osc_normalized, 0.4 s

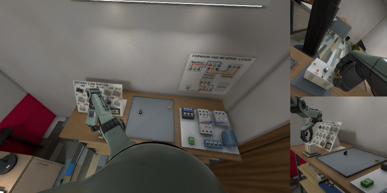R 395 428 111, 0 0 -100, -100 0 0, 18, tips 19 38 148, 31 75 150, 8 75 151, -13 48 80. Base. Camera 103 16 952, 60 13 -79, 21 -98 0

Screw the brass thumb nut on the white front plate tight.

[0.000, 0.000, 0.000, 0.000, 0.000, 0.000, 0.96, 0.010, 0.052, -0.015, -0.005, -0.028, -0.007, 0.000, -0.022, -0.011, 0.000, 0.000, -0.023, 0.000, 0.000, 0.000]
